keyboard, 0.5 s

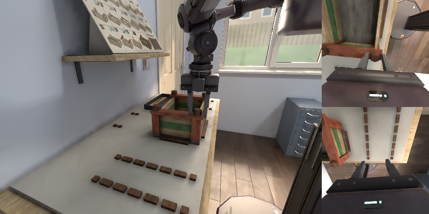R 236 126 854, 0 100 0, 29 0 96, 60. L 119 186 464, 0 100 0, 94 0 -34, 38. Camera 323, -1 34 94, 100 3 0

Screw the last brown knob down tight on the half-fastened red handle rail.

L> d1 q56
